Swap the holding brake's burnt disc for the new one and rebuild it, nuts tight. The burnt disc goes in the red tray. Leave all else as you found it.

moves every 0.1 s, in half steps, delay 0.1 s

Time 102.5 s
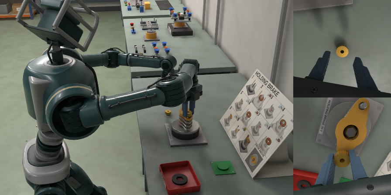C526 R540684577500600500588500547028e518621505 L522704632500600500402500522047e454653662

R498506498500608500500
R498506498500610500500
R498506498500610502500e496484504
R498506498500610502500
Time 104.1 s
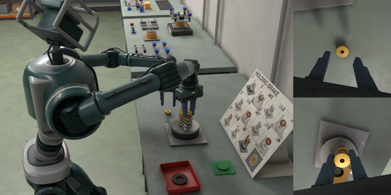C526 R540685577500600500407500463028e514609509 L522704632500600500402500522047e454653662

hold
R500504500500504500500
hold
hold
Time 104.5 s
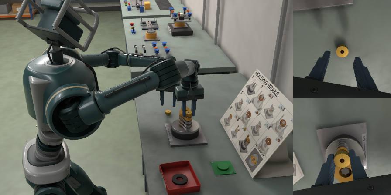C526 R540685577500600500402500481028e514608509 L522704632500600500402500522047e454653662

R500504500500454500510
R498504500500408500509
R500502500498392500500
R500498500498394500500
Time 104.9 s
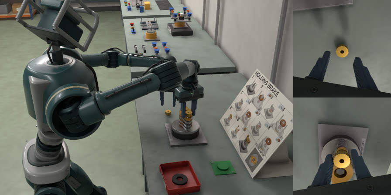C526 R539685577500600500419500441037e515611508 L522704632500600500402500522047e454653662

R500498500500392500500
R500500500500392500500
R500500500500392500500e504512496
R500500500500392500500
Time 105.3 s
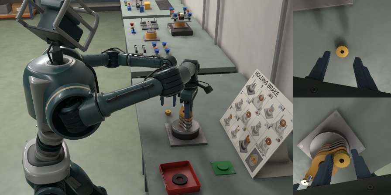C526 R539685577500600500487500401037e516615507 L522704632500600500402500522047e454653662

R500500500500392498500
R500500500500392500500
R500500500500392500500
R500500500500392500500
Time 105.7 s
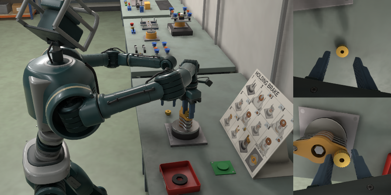C526 R540685577500600500563500422037e517618505 L522704632500600500402500522047e454653662

R500500500500392500500e502508498
R500500500500392500500
R500498500500392500500
R500500500500392500500
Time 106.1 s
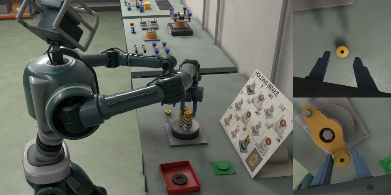C526 R540685577500600500600500492037e518620505 L522704632500600500402500522047e454653662

R500500500500392500500
R500500500500392498500
R500500500500392498500
R500500500498392500500e500504502
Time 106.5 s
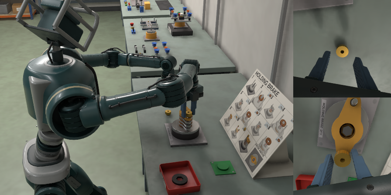C526 R540685577500600501574499568037e519623504 L522704632500600500402500522047e454653662

R500500500498394500500
R500498500500392500500 L500500500
R500500500500392500500
R500500500498392500500
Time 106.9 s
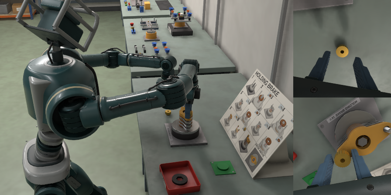C526 R540684577500600500502500600037e519624504 L522704632500600500402500522047e454653662

R500500500498392500500
R500500500500406500463
R500500500500482500500
R500498500500564500500e498486502
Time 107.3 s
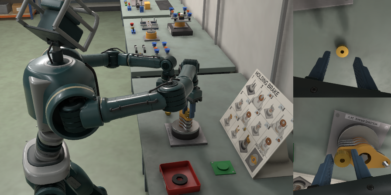C526 R540684577500600500438500578029e519626504 L522704632500600500402500522047e454653662

R500498500500602500500
R500498500500608500500
R500498500500610500500
R500498500500608500500
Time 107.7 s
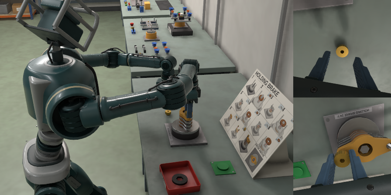C526 R540684577500600500507500600028e519623505 L522704632500600500402500522047e454653662

R500498498502608500500
R500498498502608500500
R500498498500608500500e498488502
R500498498500608500500
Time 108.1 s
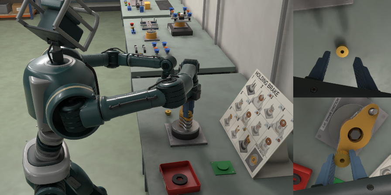C526 R540685577500600500577500564028e518622505 L522704633500600500402500522047e454653662

R500498498502608500500
R500498498500608500500
R498498498500610500500e496482502
R498498498500608500500
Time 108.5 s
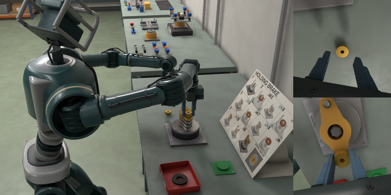C526 R540685577500600500599500488028e518619505 L522704632500600500402500522047e454653662

R498498498500608500500
R498498498500610500500
R498498498500608500500
R498498498500608500500
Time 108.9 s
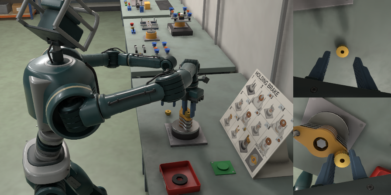C526 R540685577500600500559500419028e517617506 L522704632500600500402500522047e454653662

R498498498500608500500e494480503
R498498498500608500500
R498498498500610500500
R498498500502610500500
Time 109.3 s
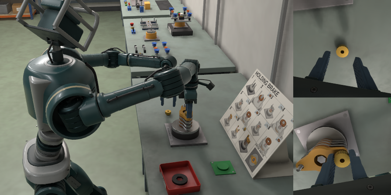C526 R540685577500600500482500402028e516613507 L522704632500600500402500522047e454653662

R498498500502608500500
R498498500502606500500
R498498500502608500500e489476507
R498498500500600500500
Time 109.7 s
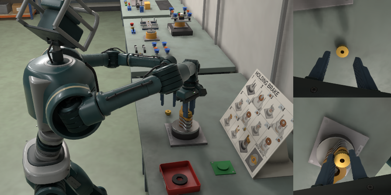C526 R540685577500600500416500446028e514610508 L522704632500600500402500522047e454653662

R498498500500562500500
R500498500500522500500
hold
hold
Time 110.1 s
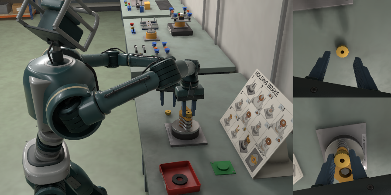C526 R540685577500600500402500481028e514608509 L522704632500600500402500522047e454653662

hold
hold
R500496502
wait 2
R500496502500456498510
R500496502500410498509
R500496502500392500500
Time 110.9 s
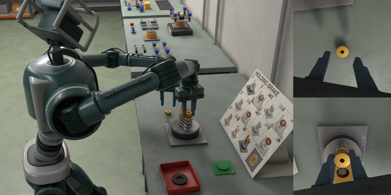C526 R540684577500600500413500450036e514609508 L522704632500600500402500522047e454653662

R500502498498392500500
R500502498500392500500
R498500500500392500500
R500500500500392500500
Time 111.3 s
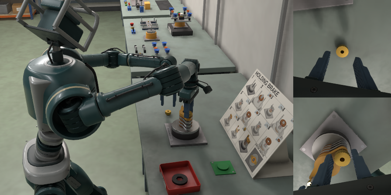C526 R540684577500600500477500403037e516614507 L522704632500600500402500522047e454653662

R500502500500392500500
R500502500498394500500
R500500500498392498500
R500500500500390500500e502506496
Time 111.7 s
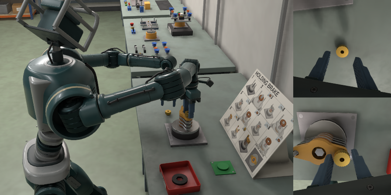C526 R540684577500600500554500416037e517617506 L522704632500600500402500522047e454653662

R500500500500390500500
R500500500500392500500
R498502500500392500500
R500500500500394500500
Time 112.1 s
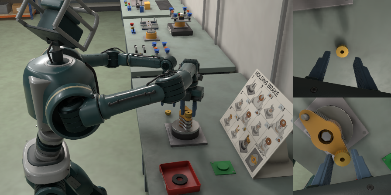C526 R540684577500600500599500483037e518619505 L522704632500600500402500522047e453653662

R500500500500394500500
R500500500500392500500
R500500500498392500500
R500500500498392500500
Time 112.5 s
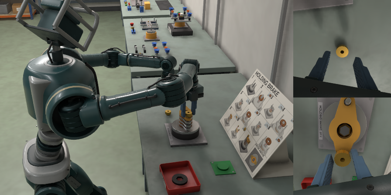C526 R540684577500600500581500559037e518622505 L522704632500600500402500522047e453653662

R500500500500390500500e500502498
R500500500500392500500
R500500500500392500500
R500502500500392500500
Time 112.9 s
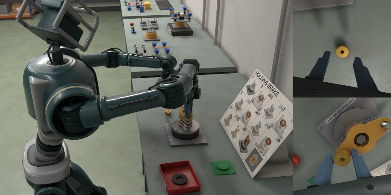C526 R540684577500600500512500599037e519623504 L522704632500600500402500522047e454653662

R500500500500392500500
R500500500498392500500
R500500500498408500463
R500500500500482500500
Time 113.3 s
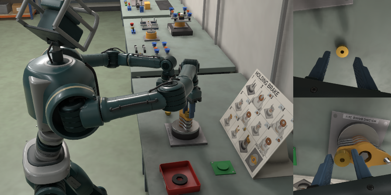C526 R540684577500600500440500580031e519625504 L522704632500600500402500522047e454653662

R500500500500562500500
R500500500500602500500e498488502
R500500500500610500500
R500500500500606500500
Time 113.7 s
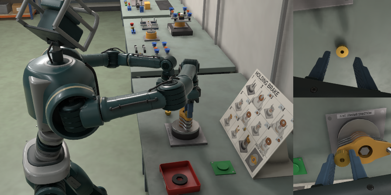C526 R540684577500600500496500600028e519624505 L522704632500600500402500522047e454653662

R500500500502608500500
R500500500502610500500
R500500500502608500500
R500500500502608500500e498484502
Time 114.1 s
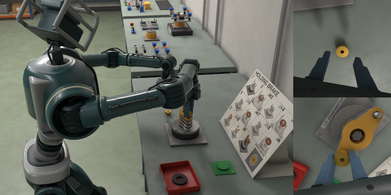C526 R540684577500600500570501571028e518623505 L522704632500600500402500522047e454653662

R500500500502608500500
R500500500500608498500
R500500500500608498500
R500500500500608498500
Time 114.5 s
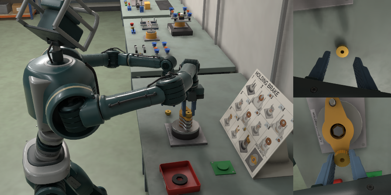C526 R540685577500600500600500498028e518620505 L522704632500600500402500522047e454653662

R500498500500608498500
R500498500500608498500
R498498500500608498500
R498498500500608498500e494480501
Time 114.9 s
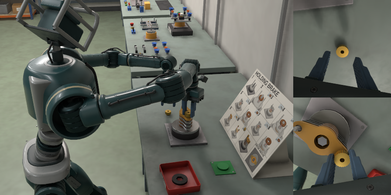C526 R540685577500600500567500426028e517618506 L522704632500600500402500522047e454653662

R498498500500608500500
R498498500500608500500
R498498500500608500500
R498498500500608500500
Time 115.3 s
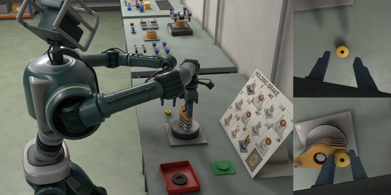C526 R540685577500600500492500400028e516615507 L522704632500600500402500522047e454653662

R498498500500608500500
R498498500502610500500e493478509
R500498500502608500500
R500498500502608500500
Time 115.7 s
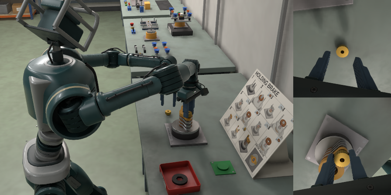C526 R540685577500600500422500437028e515611508 L522704632500600500402500522047e454653662

R500498500500602500500
R500498500500564500500
R500498500500524498500
hold
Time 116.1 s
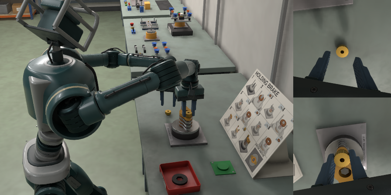C526 R540685577500600500402500481028e514609509 L522704632500600500402500522047e454653662

hold
R500498500500454500510
R500498500500408498509
R500498500500392498500
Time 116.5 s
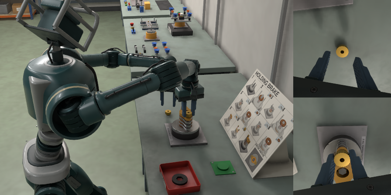C526 R540684577500600500413500450037e515610508 L522704632500600500402500522047e454653662

R500502500500392500500
R500502500500392500500
R500500500500392500500
R500500500498394500500
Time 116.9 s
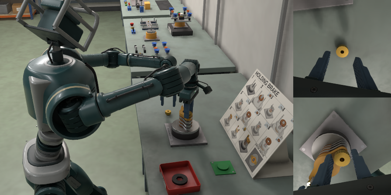C526 R540684577500600500477500403037e516614506 L522704632500600500402500522047e454653662

R500502500498392500500
R500500500500392500500e502508496
R500500500500392500500
R498500500500392500500
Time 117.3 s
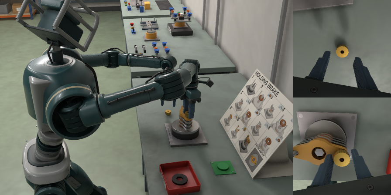C526 R540684577500600500554500416037e517617506 L522704632500600500402500522047e454653662

R500502500500392500500
R500500500500392500500
R500500500500392500500
R500500500500392500500
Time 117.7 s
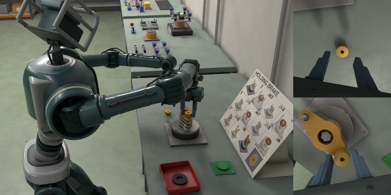C526 R540684577500600500598500483037e518620505 L522704632500600500402500522047e454653662

R500500500500392500500
R500500500500390500500e502506500
R500500500500392500500
R500500500500392500500
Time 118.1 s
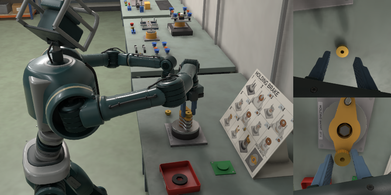C526 R540684577500600500580500560037e518622505 L522704632500600500402500522047e454653662

R500502500500392500500
R500502500500392500500
R500500500498394500500
R500500500498394500500
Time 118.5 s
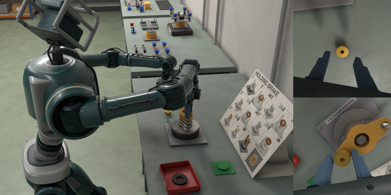C526 R540685577500600500512500599037e519624504 L522704632500600500402500522047e454653662

R500500502500392500500e500500502
R500500500500392500500
R500498500500406500463
R500500500500482500500
